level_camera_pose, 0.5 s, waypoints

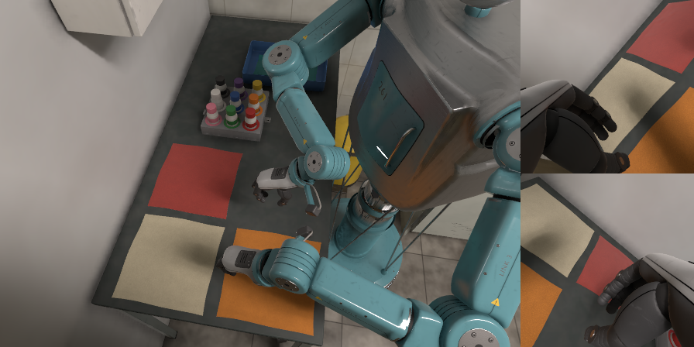R 27 733 391, 1 100 1, -94 0 34, 29, tips 15 25 125, 21 69 125, 4 68 126. L -39 733 213, 0 100 0, 94 0 -33, 29, tips 15 -25 124, 21 -69 125, 4 -68 125. Base. Camera 885, 0 84 54, 100 0 0
R507683348501600501406500534029t500500500i500500500m500500500 L490683303500600500594500467029t500500500i500500500m500500500 B500500500

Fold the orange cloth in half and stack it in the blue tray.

R507683348501600500406501534029i500501500m500501500 L490683304500600500594500467029t500501500i500501500 B499506544
